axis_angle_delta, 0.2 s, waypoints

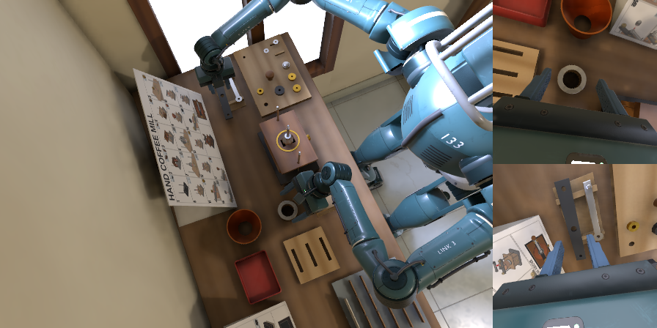R 518 -442 90, -1 0 -100, -100 8 1, 40. L 462 -3 72, 59 -1 -81, 0 -100 1, 78. Base. Camera 576 215 1241, -3 -31 -95, -93 37 -9

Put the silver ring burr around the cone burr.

right position: 0.2 -0.3 -2.1; rotation: -0.35 -0.94 -0.07 0.2
left position: 0.2 0.0 -1.2; rotation: -0.17 -0.05 -0.98 0.1
base: 0.0 0.0 0.0
